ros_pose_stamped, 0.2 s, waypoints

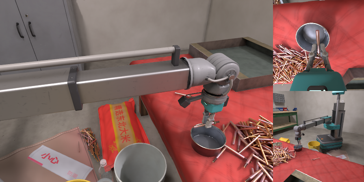R 770 673 91, -1 0 -100, -70 71 0, 7. Camera 816 193 516, -45 69 -56, 85 53 -3
pose: {position: {x: 0.7705, y: 0.6731, z: 0.0909}, orientation: {x: 0.379, y: -0.925, z: -0.001, w: 0.002}}
gripper: {position: 0.0067}

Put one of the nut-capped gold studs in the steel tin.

pose: {position: {x: 0.7801, y: 0.6635, z: 0.0906}, orientation: {x: 0.379, y: -0.925, z: -0.001, w: 0.002}}
gripper: {position: 0.0000}
